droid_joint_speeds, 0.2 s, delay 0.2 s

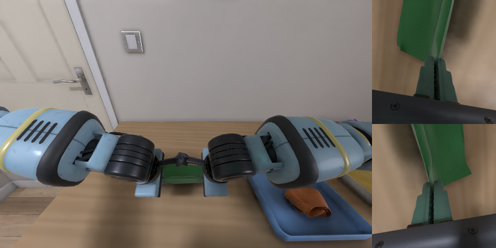R joints 136 29 -97 122 70 -80 6, 496 -61 816, 42 9 -90, 91 -1 42, 3. L joints 146 30 -109 124 73 -70 7, 495 80 813, 42 -9 -90, -91 0 -42, 3. Torso joints 254. Base. Head 0 32. Camera 249 0 1176, 85 0 -53, 0 -100 0

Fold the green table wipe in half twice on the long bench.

[-0.08, -0.02, -0.06, 0.10, -0.14, -0.01, 0.14, 0.99, -0.08, -0.01, -0.05, 0.12, -0.16, -0.03, 0.17, 0.97, 0.000, 0.000, 0.000, 0.00, 0.00, 0.00]
